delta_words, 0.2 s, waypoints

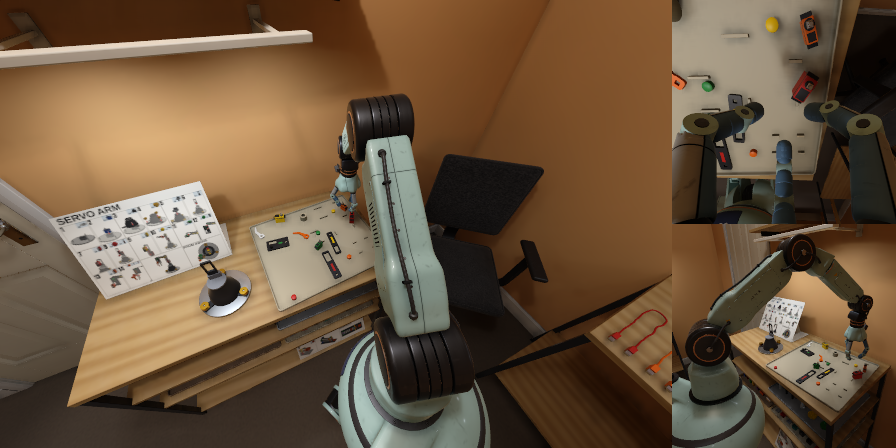R 45 626 673, 0 100 0, 100 0 -6, 46, tips 0 -31 147, 27 16 146, -26 16 147. Base. Head -48 48. Camera 1553, 0 74 67, 100 0 0

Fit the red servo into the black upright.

R right 24 down 19 away 16 tipaway 0 open 1t500500500i499500500m500500500 B500500500
